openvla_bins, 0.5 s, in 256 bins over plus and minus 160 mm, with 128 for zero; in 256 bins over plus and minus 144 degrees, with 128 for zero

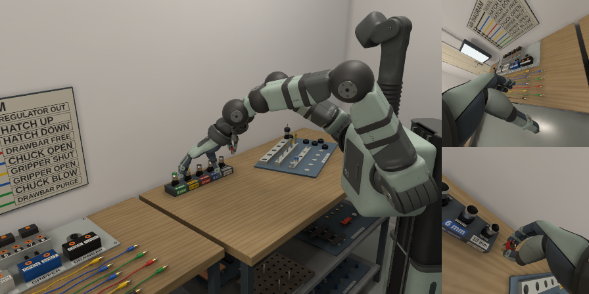R 55 6 1689, 4 94 35, -50 -28 82, 14, tips 13 25 104, 20 52 106, 5 51 105, -9 36 47. L -54 76 1016, 3 94 35, 100 -3 -1, 81, tips 13 10 103, 18 -89 104, 3 -89 105, -11 -90 102. Base. Camera 1579, -3 -94 -35

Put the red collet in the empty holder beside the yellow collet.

36 145 82 127 105 120 0 127 128 128 128 128 128 128 128 128 128 128 128 128 128 128 128 128 128 255 128 128 128 128 128 128 128 128 128 128 128 128 128 128 128
